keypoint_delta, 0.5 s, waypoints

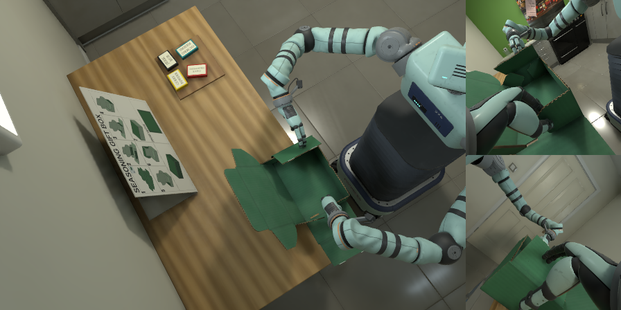R 110 1202 481, 16 89 -42, 31 -45 -84, 75, tips 13 -4 105, 18 82 105, 4 83 105. L 212 1267 262, 19 97 16, 56 3 -83, 0, tips 12 -31 104, 17 -41 104, 2 -43 105. Base. Camera 2190, -8 94 33, 100 9 0

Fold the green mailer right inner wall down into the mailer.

R514505453482502542498527527t500501500i500501501m500500500 L500501500500501499500501499t503484494i500508497m502509495 B500500500
